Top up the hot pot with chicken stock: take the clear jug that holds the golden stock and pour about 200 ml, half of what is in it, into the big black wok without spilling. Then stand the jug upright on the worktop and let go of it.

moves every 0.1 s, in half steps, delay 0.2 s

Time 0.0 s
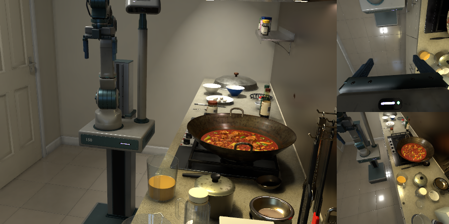C518 R431567605500600501598501480110e424537688

hold
R506502492503502497500
R516506481506508490500
R525512469510514485500
R530518459513516480500
R536524449515520477500
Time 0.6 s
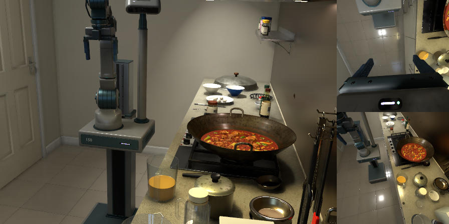C518 R433568602505600504597497476110e424538685

R539532444516522475492
R538538440518522474500
R533540437518522474489
R531542436518522473500
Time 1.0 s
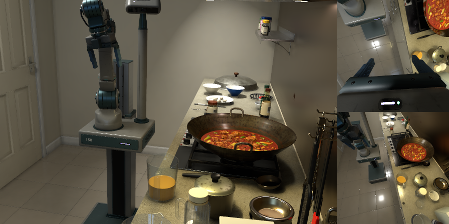C518 R441574591523596514591484461102e425540671

R531542438516522473488
R530546440516522475500
R530554440518522474488
R529558436518524473500
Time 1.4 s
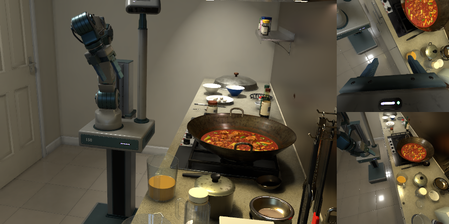C518 R448583578544587521579474444082e424546655

R524558434516524473488
R524558436516522473500
R525560439518522474489
R524564442518524474500
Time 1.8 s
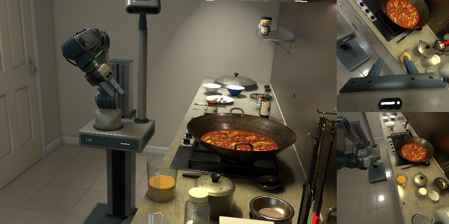C518 R454595564563574523562469428058e422553641

R521562440516524473490
R519562441516522473500
R517566442516522475494
R516566442518524474500
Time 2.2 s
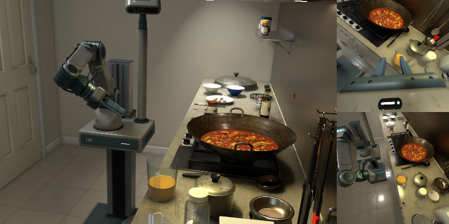C518 R460609551580557520542470415037e419563629

R514564443518524474497
R514564444516522475500
R518564450516522475500
R522564457518524473500
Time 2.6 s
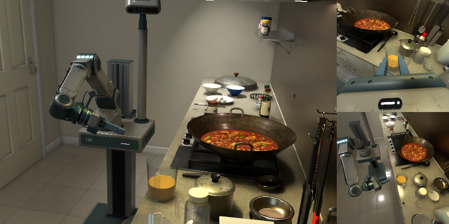C518 R463624538592538512522476405028e415575618

R520566459518524473500
R518566460516524475500
R517566462516524475500
R520564466517522477500e499556473
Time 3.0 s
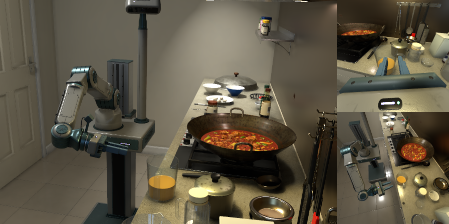C518 R468638529598518499502487401028e412588610

R522566465513518480500
R523562471510514485500
R516554481509512487500
R510534491
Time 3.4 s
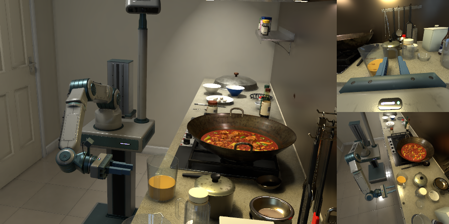C518 R472653521599503486486499401028e411600605

R503514497501504498500
hold
R499500502500500500500
R500500500
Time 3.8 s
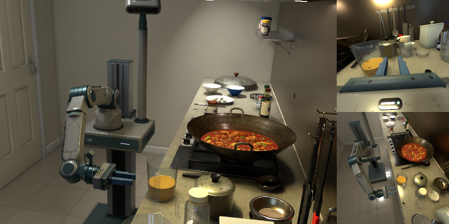C518 R474659519598499481481503402028e411608602

R510500497
R524500496
R540502494
R553500490500502500500
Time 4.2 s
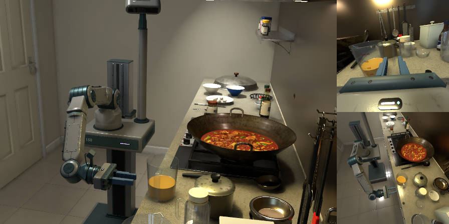C518 R475659519598499482482504402028e412608602

R560498486
R563496487
R557498487
R548498487
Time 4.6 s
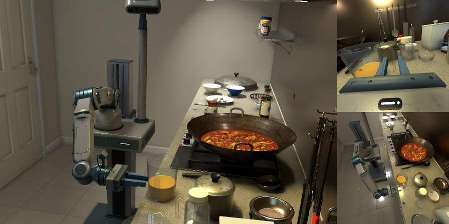C518 R487659517598499481481503402028e417610601

R537498490
R527498493
R516500498
hold
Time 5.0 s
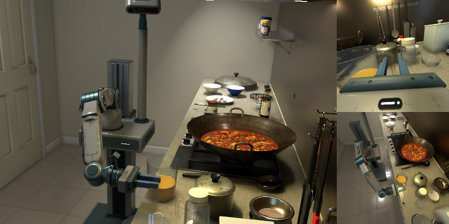C518 R497658514598499481481504402028e423613600

hold
R500500500500500500472
hold
hold
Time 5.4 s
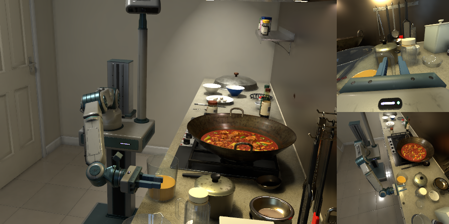C518 R499658514598499481481504402028e424614600

hold
hold
hold
R498490501
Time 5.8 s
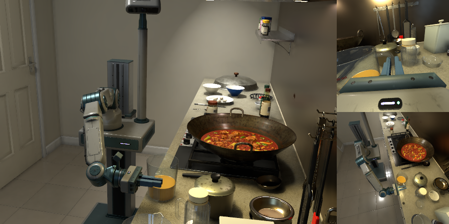C518 R499658514598499481481503402010e425614600

R498476501
R499456504e504466507
R502440508
R508428506
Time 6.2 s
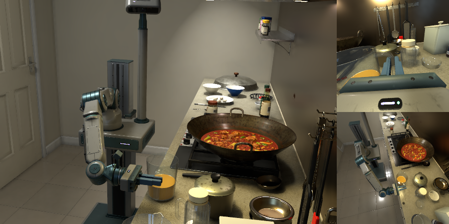C518 R498656514598500481481502402010e424612601

R509418504
R511408510505500497500
R516400514
R521398517504500499500
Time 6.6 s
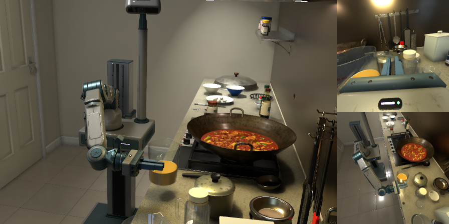C518 R500640515598499481481502402010e425602603

R528398519
R535400524502500499500e519438534
R539402529499500498500e522440536
R547408535494500500500
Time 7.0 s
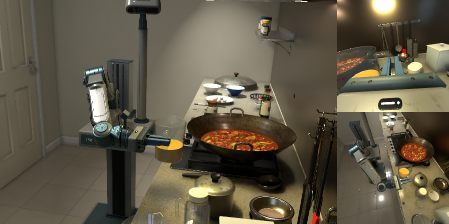C518 R505619519598499481481503402010e426588609

R552412538488500503500
R560420546483500505500
R566430553478500504500
R571444556476498504500
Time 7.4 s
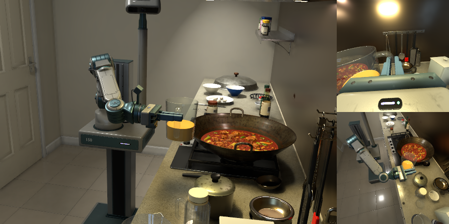C518 R516599526598499481481494402010e431576618

R573456555474498505500
R573468557474500505500
R573478557474500505500
R576486558474498505500
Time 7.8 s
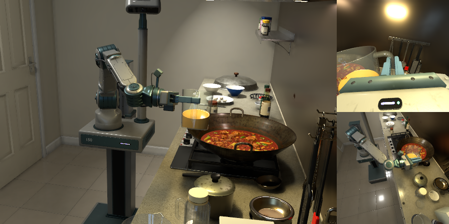C518 R532589538598499481481473406010e436567626

R578494558474498505500
R578502558474500505500
R574510559476500504500
R566518555481500505500e533498516
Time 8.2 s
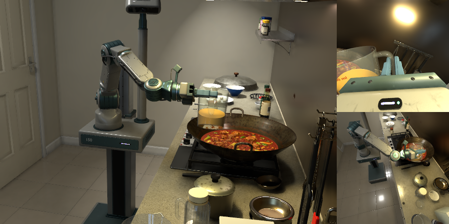C518 R549587550598499481483452414010e441563631

R558522547485500504500e532500512
R550520538488498503500
R542516532492498502500
R530514525494500502500
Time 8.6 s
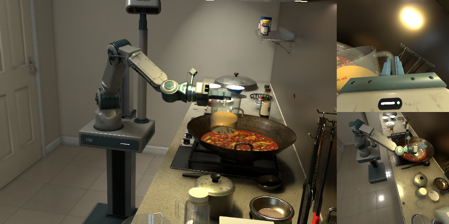C518 R563591561598499481485438423010e448562635

R520510520496500501500
R507504511498500501500
hold
hold
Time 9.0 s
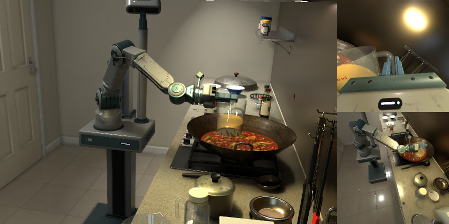C518 R569594566598500481486434426010e452563635

R498496501499500498500
hold
hold
hold
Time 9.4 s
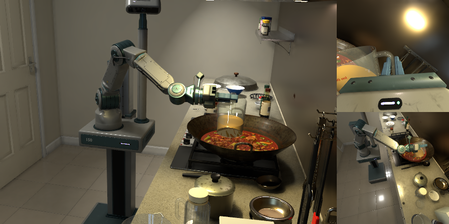C518 R569594566598499481486433427010e452563635

hold
R499496502
hold
R499494502
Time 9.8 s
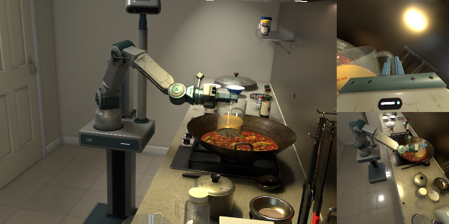C518 R569595566598499481486433427010e452563635

R498496501500500500500
R498496501
hold
R499496504498500501500
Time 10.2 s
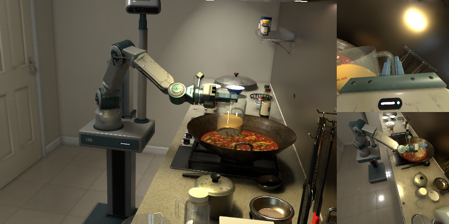C518 R569594566598500481486433427010e452563635

R498498509492500500500
R500500515486500502500
R501502518482500503500
R501502520481500505500
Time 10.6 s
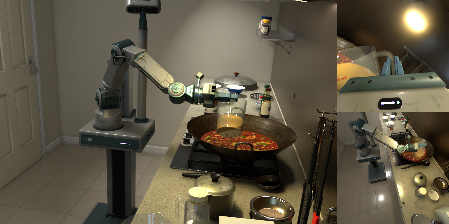C518 R569594567598499481486429431010e452562636

R501500520483498505500
R503498520486498502500
R503498518488500501500
R502498516488500503500
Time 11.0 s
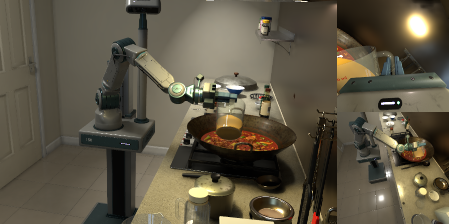C518 R569595571598500482489420441010e452561638

R502496516488500503500
R502494514488500501500
R501494512490500501500
R501496512490500503500
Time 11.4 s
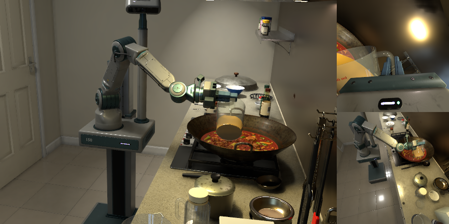C518 R570595574598500481491414449010e452559640

R501496512490500503500
R501494510492500500500
R500494508494500500500
R500494508494500502500
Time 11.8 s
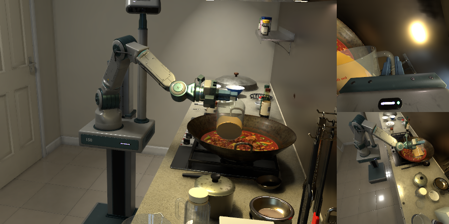C518 R571594577598500481492410456010e453558642

R500496508494500502500
R500496508494500500500
R502498506494500500500
R502498506
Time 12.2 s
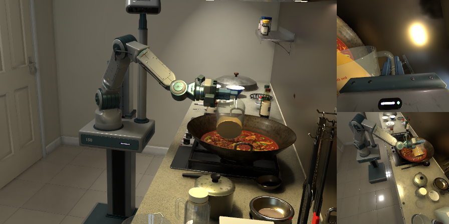C518 R571594578598500481493408461010e453557643

R502496506498500501500
R500496506496500501500
R499496504
hold
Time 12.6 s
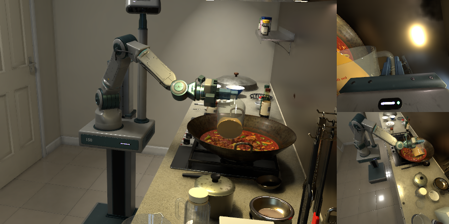C518 R572594579598500481493407463010e453557644

R499498502498500501500
R499498502
hold
hold
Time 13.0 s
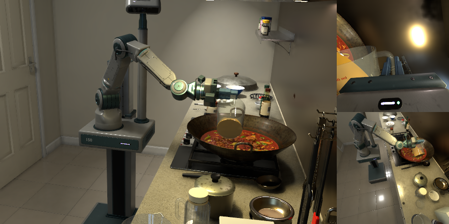C518 R572594580598500481494407465010e453557644

R499498502
R498498501502500499500
R497498495506500498500
R495500481514500496500
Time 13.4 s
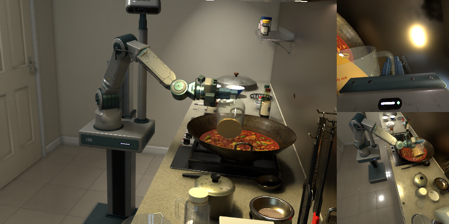C518 R572594580598500481494407465010e453557644

R494502471523500494500
R493504465529500492500
R490504463531500494500
R491502465531500494500
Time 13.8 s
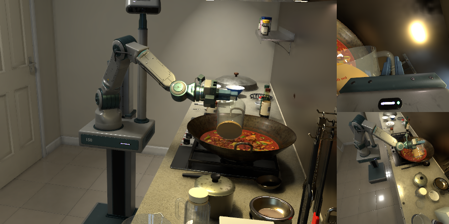C518 R571594575598500481491413452010e453558642

R492498469531500494500
R494496477527500493500
R495496483519500495500
R497496488514500496500
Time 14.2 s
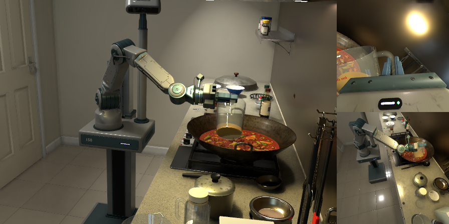C518 R569595568598500482488427433009e452562637

hold
hold
R499498502
hold
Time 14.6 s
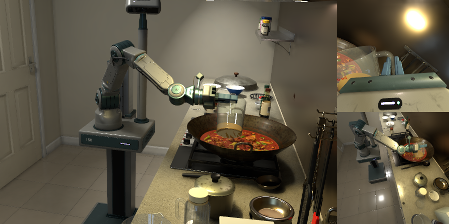C518 R569595566598500482486433427009e451563635

hold
hold
hold
R498496501502500499500
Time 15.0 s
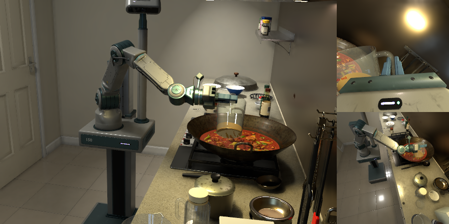C518 R569595566598500482486433427009e451563635

hold
hold
hold
hold
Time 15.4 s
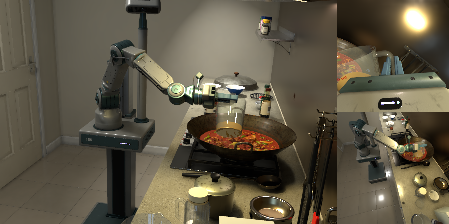C518 R569595566598500482486433427009e451563635

hold
hold
hold
hold
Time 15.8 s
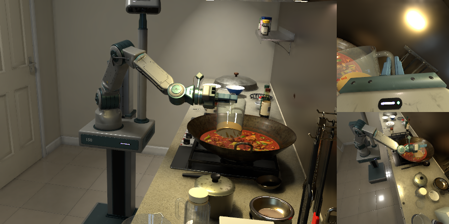C518 R569595566598500482486433427009e451563635

hold
hold
hold
hold
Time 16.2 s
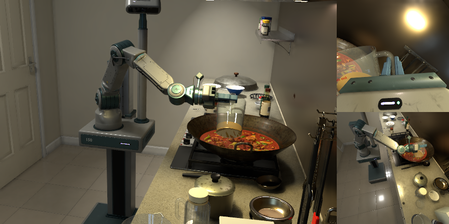C518 R569595566598500482486433427009e451563635

hold
hold
hold
hold
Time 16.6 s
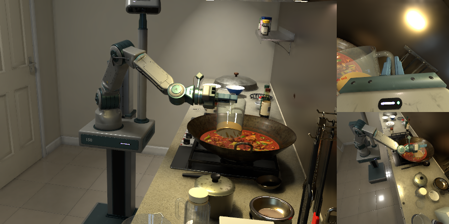C518 R569595566598500482486433427009e451563635

hold
hold
R490492492504500499500
R476486481506500498500
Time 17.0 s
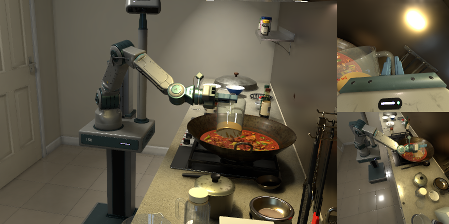C518 R569595566598500482486433427009e451563635

R464482474508500498500
R455480471512500497500
R450478468515500496500
R442476462517500495500
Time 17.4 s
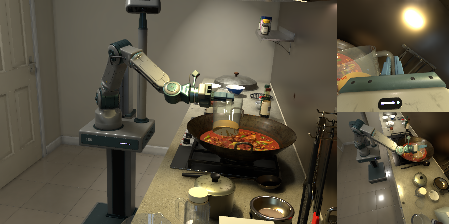C518 R563592562598500482486437424009e449563634

R436478453519502495500
R428482447523502494500
R425490443528500495500
R424496442529500494500
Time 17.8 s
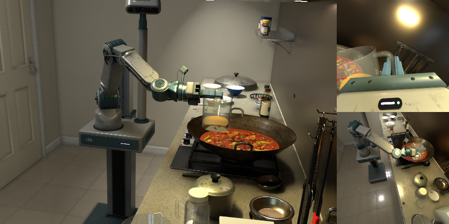C518 R550588553598499481483449416009e443562633

R425504443529500492500
R424510448529500492500
R426522447531500492500
R428532447531502492500e482528470
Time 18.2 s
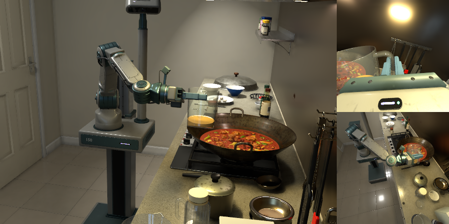C518 R534588541598499482482469407009e437565628

R430548448529502494500
R434556454526500495500
R436568455521500494500
R442578460519500495500
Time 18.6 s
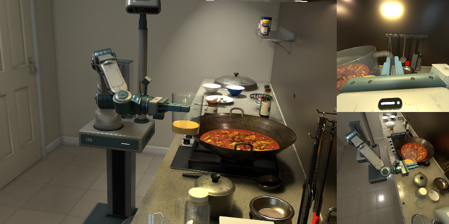C518 R519597529598499481481491402009e432571622

R453588465514502496500
R463590469508502498500
R470592473506500498500
R473592478
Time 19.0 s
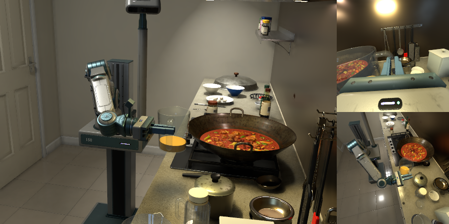C518 R507615521598499481481502402009e427582613

R477592483
R480590487
R485584490e503558479
R490574492
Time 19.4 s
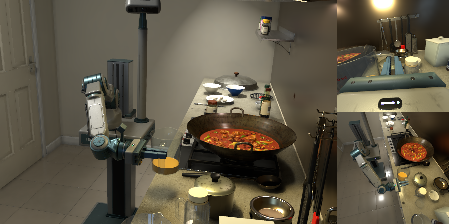C518 R502635516598499481481503402009e425596606

R495560495
R493548498
R494538500
R494532502
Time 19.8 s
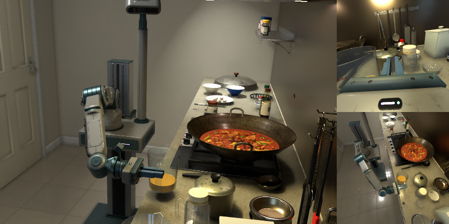C518 R500651514598499481481503402009e425607602

R496522501
R496514499
R498506501
hold
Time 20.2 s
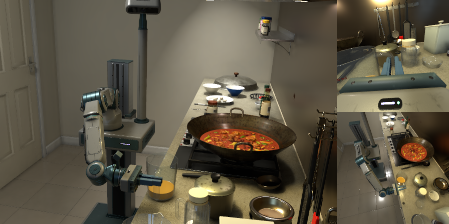C518 R498658514598499481481503402009e425613601

hold
hold
R500498500
R500498500500500500519
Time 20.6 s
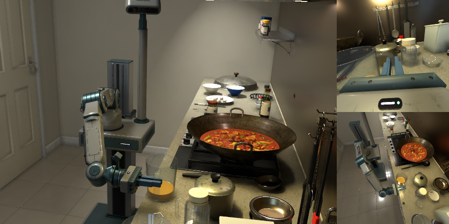C518 R498658514598499481481503402009e424613600

hold
hold
hold
R496502501
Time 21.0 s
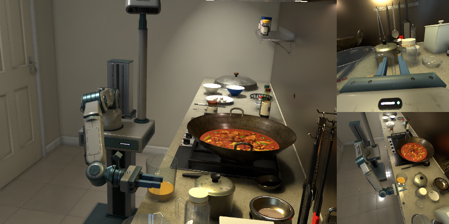C518 R498658514598499481481503402028e425613600

R483500505
R463498510
R443498513
R431500514
